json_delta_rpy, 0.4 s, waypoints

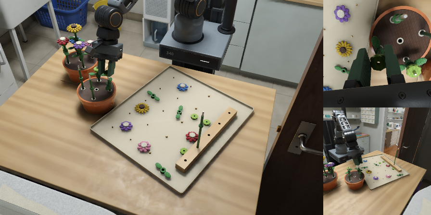R 609 -147 173, 36 3 -93, 8 -100 0, 24. Base. Camera 1383 331 898, -66 -23 -71, -34 94 2

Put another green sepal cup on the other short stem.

{"arm": {"position": {"x": -0.1, "y": 0.0, "z": -13.6}, "grip": 0.21}}
